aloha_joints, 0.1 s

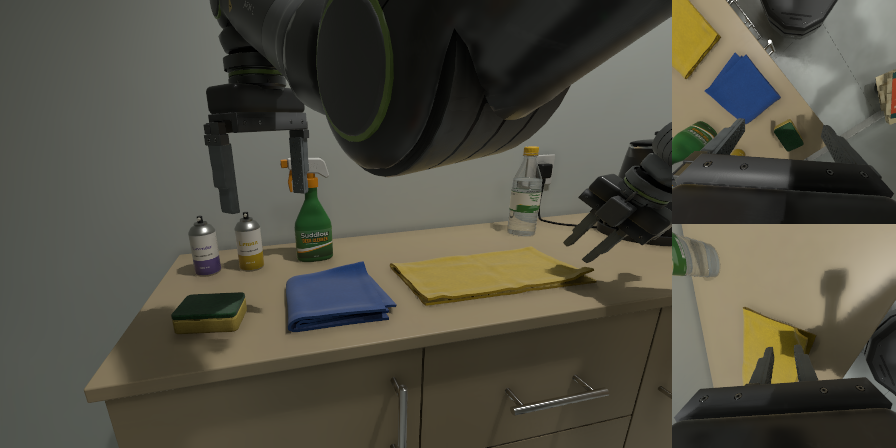R joints -42 47 130 12 -58 -35, 254 -445 61, 46 -22 -86, -77 38 -51, 28. L joints 58 -19 60 -5 -115 26, 598 -43 209, 0 0 -100, 0 100 0, 110. Torso joints 784. Camera 299 244 286, 55 -79 -29, -83 -56 -4
[1.016, -0.334, 1.045, -0.083, -2.016, 0.458, 1.00, -0.741, 0.827, 2.276, 0.214, -1.011, -0.616, 0.26, 0.784]

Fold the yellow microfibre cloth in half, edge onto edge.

[1.016, -0.334, 1.047, -0.083, -2.017, 0.457, 1.00, -0.635, 0.887, 2.301, 0.363, -1.209, -0.551, 0.26, 0.784]
